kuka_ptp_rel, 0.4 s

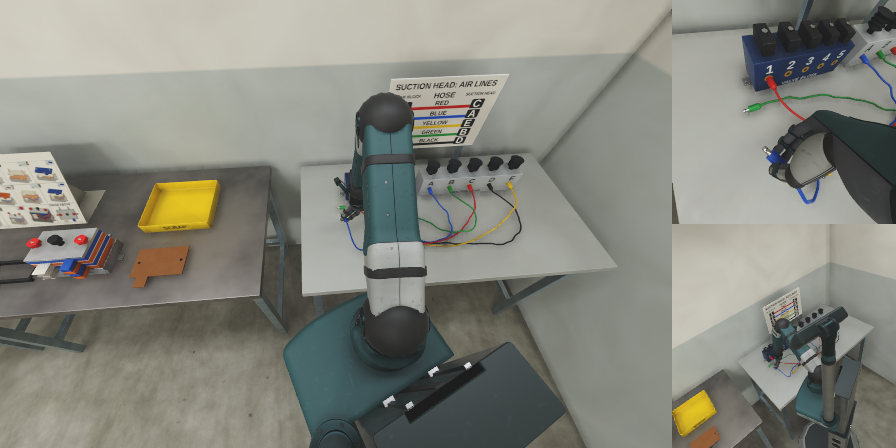R joints 24 51 111 5 61, 516 -165 110, 12 52 -84, 18 -85 -50, 11, tips 15 34 124, 24 61 125, 7 60 124. Torso joints 815. Base. Head -27 56. Camera 4 140 935, 50 -26 -83, -46 -89 0

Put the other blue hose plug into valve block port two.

PTP_REL {A1 6.30, A2 4.96, A3 -8.41, A4 7.81, A5 9.34}
GRIP(0.0)
SET_thumb({thumb_x 1.9, thumb_y 5.8, thumb_z -2.7})
SET_index({index_x -0.5, index_y -3.3, index_z -0.6})
SET_middle({middle_x -0.7, middle_y -2.4, middle_z -1.3})
